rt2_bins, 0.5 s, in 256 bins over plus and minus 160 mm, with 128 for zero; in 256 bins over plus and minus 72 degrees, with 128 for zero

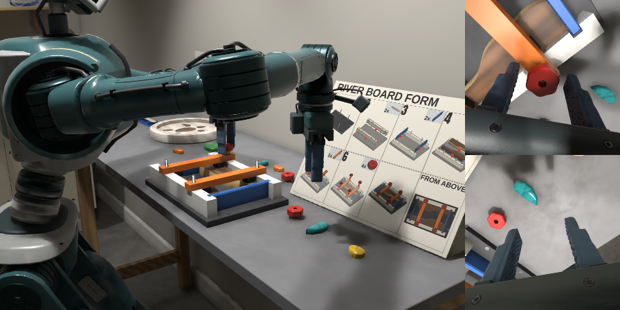R 492 -187 141, 0 0 -100, -16 -99 0, 50. L 392 192 93, -1 0 -100, 54 84 0, 52. Base. Camera 163 -1056 456, 18 94 -29, 98 -20 -2

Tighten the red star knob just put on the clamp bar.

0 128 128 128 128 128 128 138 128 128 128 128 128 128 176 128 128 128
